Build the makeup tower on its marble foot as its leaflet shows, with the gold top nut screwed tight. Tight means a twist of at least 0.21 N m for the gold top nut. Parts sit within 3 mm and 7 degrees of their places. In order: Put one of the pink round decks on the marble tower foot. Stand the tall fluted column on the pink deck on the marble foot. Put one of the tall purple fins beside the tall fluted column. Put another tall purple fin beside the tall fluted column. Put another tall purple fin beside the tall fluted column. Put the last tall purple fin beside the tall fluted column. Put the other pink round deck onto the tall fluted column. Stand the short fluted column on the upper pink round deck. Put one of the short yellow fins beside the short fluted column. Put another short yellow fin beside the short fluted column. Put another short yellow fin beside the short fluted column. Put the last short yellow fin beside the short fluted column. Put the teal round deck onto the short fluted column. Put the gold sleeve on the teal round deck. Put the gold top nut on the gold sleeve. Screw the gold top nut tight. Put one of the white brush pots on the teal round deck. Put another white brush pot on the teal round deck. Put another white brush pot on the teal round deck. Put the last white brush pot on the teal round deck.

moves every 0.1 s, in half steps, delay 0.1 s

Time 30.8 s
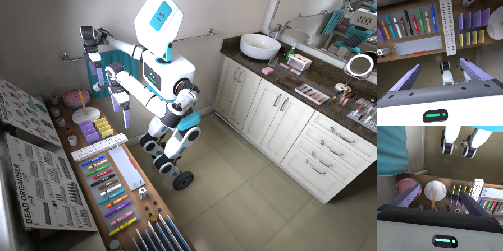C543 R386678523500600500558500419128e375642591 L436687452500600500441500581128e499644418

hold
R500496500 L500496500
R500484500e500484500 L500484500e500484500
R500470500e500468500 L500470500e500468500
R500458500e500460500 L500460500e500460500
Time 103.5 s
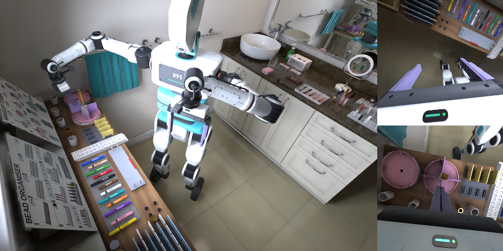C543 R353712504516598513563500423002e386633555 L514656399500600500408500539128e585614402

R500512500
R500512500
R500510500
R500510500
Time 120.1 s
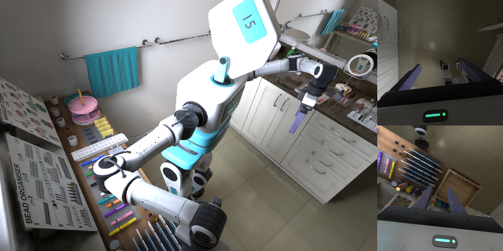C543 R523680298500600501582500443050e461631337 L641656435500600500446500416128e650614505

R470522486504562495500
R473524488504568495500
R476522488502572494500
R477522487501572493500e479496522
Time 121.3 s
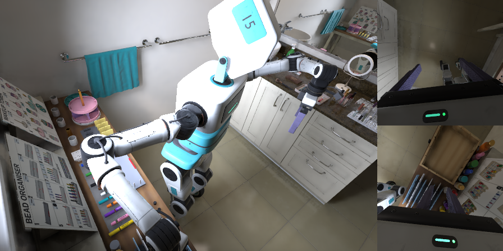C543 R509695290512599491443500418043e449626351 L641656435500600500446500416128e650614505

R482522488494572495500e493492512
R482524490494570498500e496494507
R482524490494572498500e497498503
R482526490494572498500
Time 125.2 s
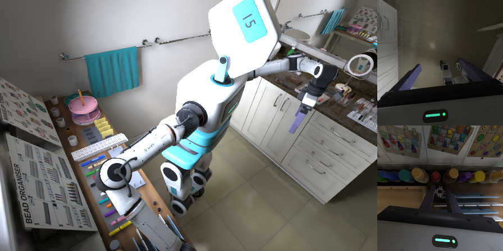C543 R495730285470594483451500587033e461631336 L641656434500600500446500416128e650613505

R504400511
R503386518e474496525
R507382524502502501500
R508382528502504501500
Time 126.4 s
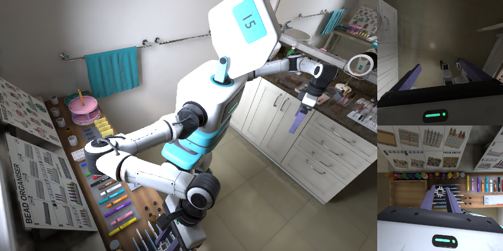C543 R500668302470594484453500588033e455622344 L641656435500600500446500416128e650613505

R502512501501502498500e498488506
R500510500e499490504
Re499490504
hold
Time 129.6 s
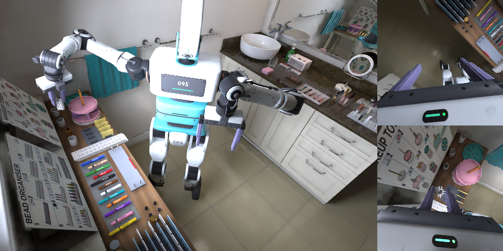C543 R361671461473594520560500580033e381618522 L541656392500600500401500512128e608614414

B483501446
B485501451
B487500458
L501500498 B489500464
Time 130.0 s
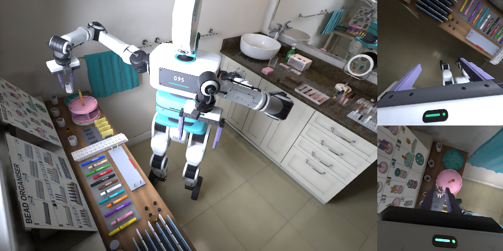C543 R359671495477594525573500569033e388618551 L524656396500600500404500528128e594614406

R500500497 B490500471
B493500478
B495500486
R501500496 L501500498 B498500493
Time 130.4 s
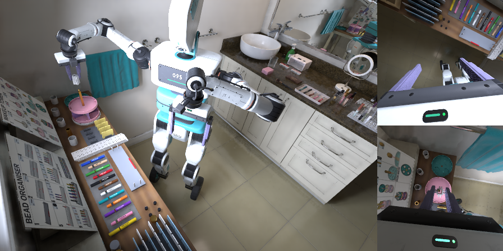C543 R360671513479594527579500562033e394618566 L515656399500600500407500537128e586614403

hold
hold
hold
hold
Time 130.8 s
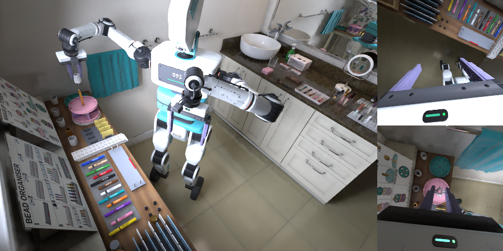C543 R360671515479594528580500561033e395619568 L514656399500600500408500538128e585614403

R498508490e497494495
R498520480e495486488
R498530483e499480492
R499536492e504480498
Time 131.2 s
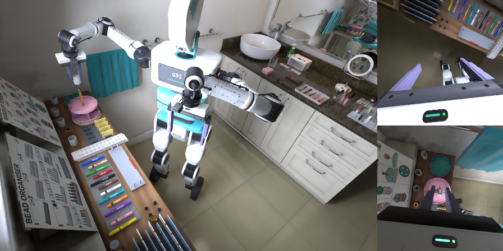C543 R360673513479594528580499560033e394617566 L514656400500600500408500538128e585614403

R500530497
R500518500
R500510500
R500506500
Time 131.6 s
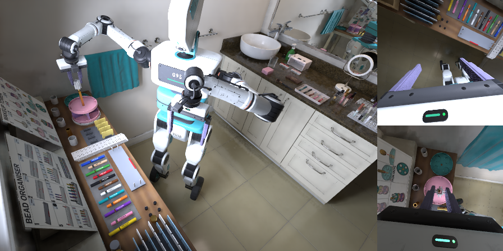C543 R360679512479594528580499561033e394615566 L514656400500600500408500538128e585613403

R500502500
hold
hold
R500506500
R500516500
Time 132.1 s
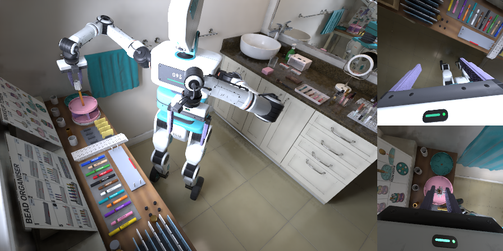C543 R360680512479594528580500561033e394615566 L514656400500600500408500538128e585614403

R500522500
R500526500
R500536500
R500550500
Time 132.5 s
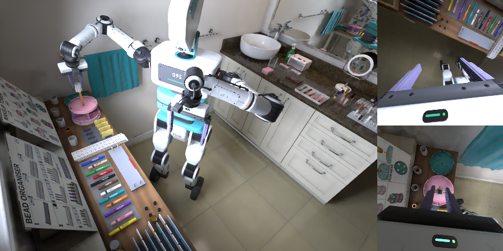C543 R360684512479594528580500561033e394615565 L514656400500600500408500538128e585614403

R500568500
R500578500
R500574500
R500562500
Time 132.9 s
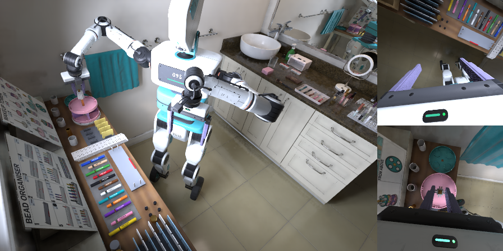C543 R360699512480594528580499560033e392616563 L514656400500600500408500538128e585614403

R500542500
R500526500
R500516500
R500508500
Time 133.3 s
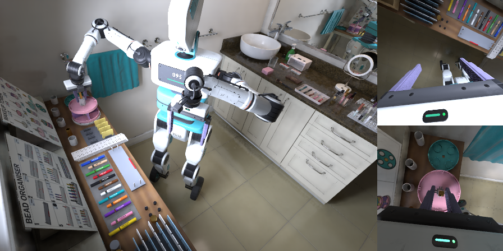C543 R360709512479594528580500561033e390618561 L514656400500600500408500538128e585614403

hold
hold
R500500500
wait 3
R500500500500500500515
R500500500500500500510
hold
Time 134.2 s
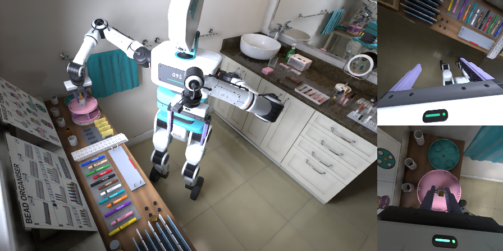C543 R360710512479594528580500561033e390618561 L514656400500600500408500538128e585614403

hold
hold
R500490500
R500474500
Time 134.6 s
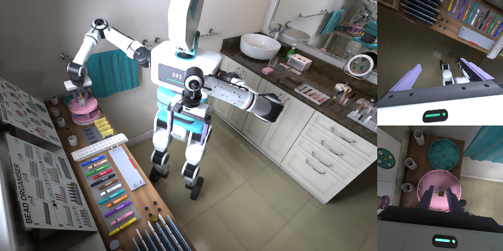C543 R360709512479594528580500561043e390618561 L514656400500600500408500538128e585614403

R501444498
R501416498
R504396498
R508386496500500500500
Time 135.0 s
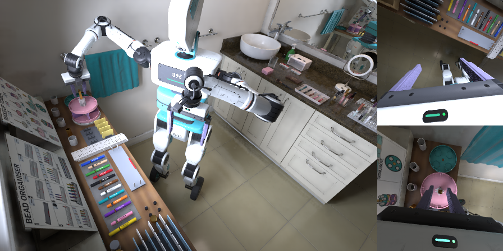C543 R360695512479594527580500561043e392615564 L514656400500600500408500538128e585614403

R514398493500496500500
R516418490500492500500e507482501
R528444482500482497500e513466500
R540470473498468496500e514470501
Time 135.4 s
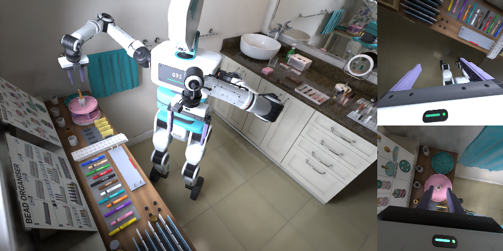C543 R363674510477594525576501565043e395612566 L514656400500600500408500538128e585613403

R548508467498454496500e509490505
R550546464497442495500
R546568466497434495500
R541574469497430495500
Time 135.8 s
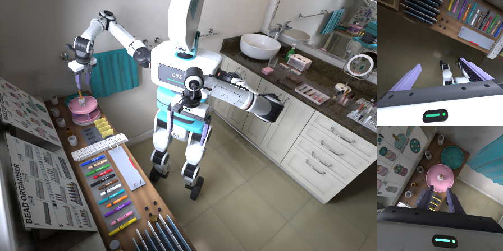C543 R374679502473595514546500589043e397609567 L514656400500600500408500538128e585614403

R536576472498430493500
R533576475499430492500
R533580475499428492500
R533584478499428492500
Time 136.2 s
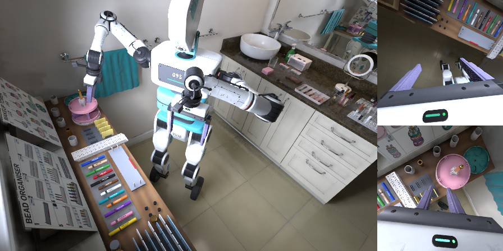C543 R382696496474597499493499600043e399610569 L514656400500600500408500538128e585614403

R529590480501432493500
R525594485501438496500
R516580490500456497500
R507558498500476497500
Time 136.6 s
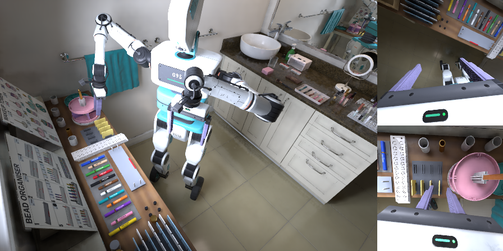C543 R388716492482598489446500584043e395612566 L514656400500600500408500538128e585614403

R503538500501490498500
R500522500500498500500
R498512499
R500506500
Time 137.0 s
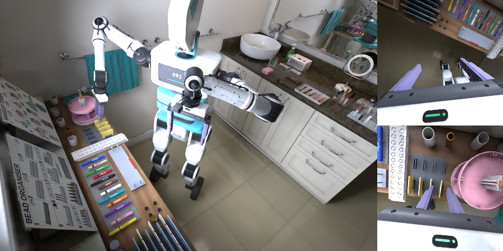C543 R389724492483598488440500580043e391616562 L514656400500600500408500538128e585614403

R500504500500500500500
hold
hold
R497510503500500500477
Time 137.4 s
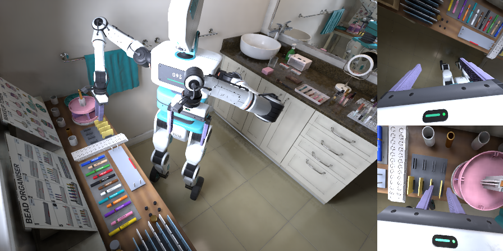C543 R389725492483598488440500580043e391616562 L514656400500600500408500538128e585614403

R495522503500498500500
R496530502
R498530499
R500522500
